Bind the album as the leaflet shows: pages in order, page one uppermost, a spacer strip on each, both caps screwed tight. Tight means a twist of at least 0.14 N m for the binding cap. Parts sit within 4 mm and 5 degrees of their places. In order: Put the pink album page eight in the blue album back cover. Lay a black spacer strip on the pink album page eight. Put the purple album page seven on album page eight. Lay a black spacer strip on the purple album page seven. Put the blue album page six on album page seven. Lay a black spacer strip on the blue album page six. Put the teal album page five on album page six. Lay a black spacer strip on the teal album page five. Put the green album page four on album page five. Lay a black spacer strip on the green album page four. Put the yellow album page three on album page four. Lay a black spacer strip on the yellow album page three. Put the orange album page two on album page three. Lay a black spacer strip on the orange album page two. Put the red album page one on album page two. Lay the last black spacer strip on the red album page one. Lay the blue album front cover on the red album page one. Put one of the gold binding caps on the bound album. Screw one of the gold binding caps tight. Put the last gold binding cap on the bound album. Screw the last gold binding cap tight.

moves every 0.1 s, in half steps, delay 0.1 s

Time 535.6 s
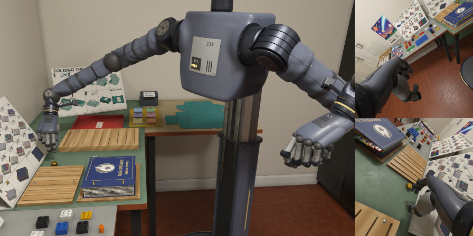C520 R370643536500600500512500401038t514520624i524573625m506573625r490540566l479538559e429558583 L571582394500600500598500522022t516479607i517427608m506456574r490460566l479461560e636571452

hold
hold
R502500484498492499500
R506498465498486499500
R514498448500480500500e485502474
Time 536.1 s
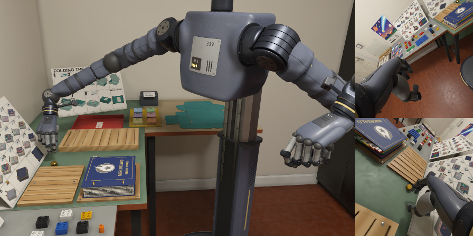C520 R371643534500600499516499401038t514520624i524573625m506573625r490540566l479538559e429559582 L571581394500600500598500522022t516479607i517427608m506456574r490460566l479461560e636571452

R516498442500476500500
R513498452500478500500
R507498468502486501500
R504498485
hold
